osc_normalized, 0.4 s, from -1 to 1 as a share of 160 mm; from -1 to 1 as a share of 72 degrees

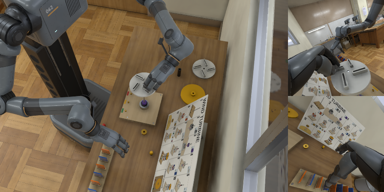R 532 -277 157, 3 0 -100, 98 18 3, 96, tips 17 -13 122, 29 106 123, 6 107 125, -18 107 121. L 534 -13 251, -27 -39 -88, -8 92 -39, 0, tips 14 -45 121, 24 -52 122, 6 -57 125, -14 -43 57. Base. Camera 904 -566 1337, -29 40 -87, 84 55 -2

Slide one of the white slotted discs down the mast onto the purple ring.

[0.000, 0.000, 0.000, 0.000, 0.000, 0.000, -1.00, 0.000, 0.000, 0.000, 0.000, 0.000, 0.000, 0.000, 0.000, 0.000, 0.000, 0.000, 0.000, 0.002, -0.005, -0.028, 0.000, 0.000, 0.000, 1.00, 0.000, 0.000, 0.000, 0.000, 0.000, 0.000, 0.000, 0.000, 0.000, 0.000, 0.000, 0.000, 0.000, 0.000, 0.000]
